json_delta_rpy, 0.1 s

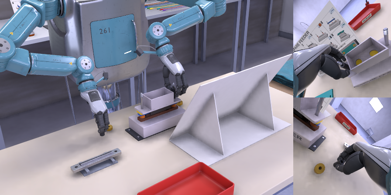R 364 -214 43, 0 0 -100, 99 -15 0, 10, tips 16 33 124, 24 59 125, 6 56 125. L 419 69 124, 0 1 -100, -99 -13 0, 32, tips 15 -23 124, 24 -70 126, 6 -71 125. Base. Camera 1396 -706 713, -75 50 -44, 57 82 -3

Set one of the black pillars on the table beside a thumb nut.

{"right": {"position": {"x": -0.4, "y": 0.4, "z": -2.5}, "grip": 0.00}, "left": {"position": {"x": 0.1, "y": -0.2, "z": -0.4}}}
